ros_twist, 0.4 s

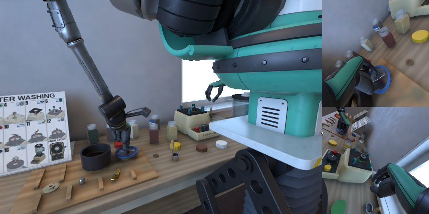R 539 -271 150, 12 24 -96, 42 87 26, 10, tips 15 35 124, 21 59 125, 4 60 125, -12 60 122, -27 62 109. L 368 288 38, 0 0 -100, -95 30 0, 16, tips 15 -25 124, 15 -69 126, 7 -42 72, -10 -39 63, -22 -39 57. Base. Camera -214 372 343, 90 -36 -24, -38 -92 -3

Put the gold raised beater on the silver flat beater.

right_twist: {linear: {x: 0.000, y: 0.000, z: 0.000}, angular: {x: 0.00, y: 0.00, z: 0.00}}
right_gripper: {position: 0.010}
right_thumb: {thumb_x: 0.000, thumb_y: 0.000, thumb_z: 0.000}
right_index: {index_x: 0.000, index_y: 0.000, index_z: 0.000}
right_middle: {middle_x: 0.000, middle_y: 0.000, middle_z: 0.000}
right_ring: {ring_x: 0.000, ring_y: 0.000, ring_z: 0.000}
right_little: {little_x: 0.000, little_y: 0.000, little_z: 0.000}
left_twist: {linear: {x: 0.001, y: 0.000, z: 0.010}, angular: {x: 0.00, y: 0.00, z: 0.00}}
left_gripper: {position: 0.015}
left_thumb: {thumb_x: 0.000, thumb_y: 0.000, thumb_z: 0.000}
left_index: {index_x: 0.000, index_y: 0.000, index_z: 0.000}
left_middle: {middle_x: -0.002, middle_y: -0.002, middle_z: 0.003}
left_ring: {ring_x: 0.000, ring_y: -0.003, ring_z: 0.005}
left_little: {little_x: 0.000, little_y: 0.001, little_z: 0.005}
cmd_vel: {linear: {x: 0.000, y: 0.000}, angular: {z: 0.000}}
